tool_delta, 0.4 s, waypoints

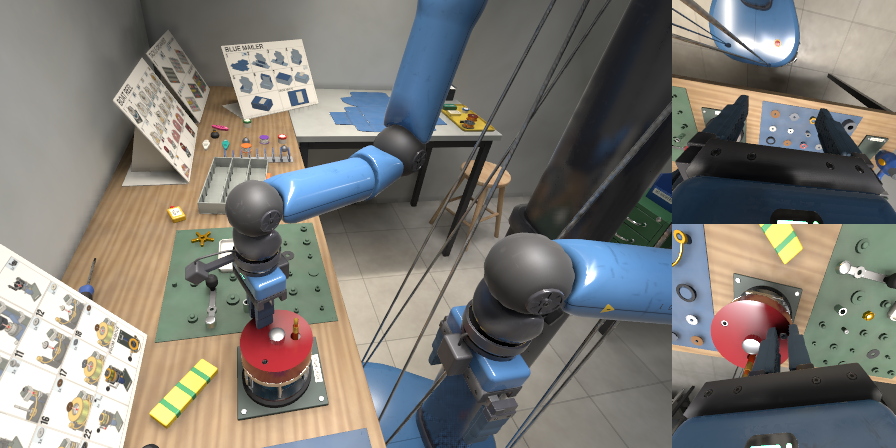R -81 514 398, 0 100 0, -57 0 82, 16. L 202 453 244, 0 100 0, 21 0 -98, 94. Base. Camera 645, 6 61 79, 100 -9 0

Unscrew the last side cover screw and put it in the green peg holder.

R500500500500500518500 L500500500 B500500500
